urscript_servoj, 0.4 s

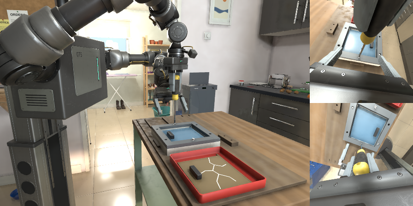R joints 126 -9 -106 87 -69 36 40, 467 58 1107, 0 1 -100, -54 -84 -1, 32. L joints 93 46 -103 133 -29 -20 99, 459 74 1007, 32 -72 -62, -91 -40 0, 110. Torso joints 730. Base. Camera 474 -670 1216, -12 97 -23, 99 12 0
servoj([2.1952, -0.1501, -1.8563, 1.5161, -1.2059, 0.6366, 0.6948]) # right
rq_move(180) # right
servoj([1.6306, 0.7994, -1.7997, 2.3297, -0.5135, -0.3447, 1.7232]) # left
rq_move(0) # left
set_torso([0.730])
set_base([0.000, 0.000, 0.0000])

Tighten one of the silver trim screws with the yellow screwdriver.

servoj([2.1811, -0.1558, -1.8485, 1.4994, -1.2270, 0.6327, 1.6616]) # right
rq_move(254) # right
servoj([1.6296, 0.7992, -1.7998, 2.3278, -0.5130, -0.3433, 1.7224]) # left
set_base([0.000, 0.000, 0.0002])
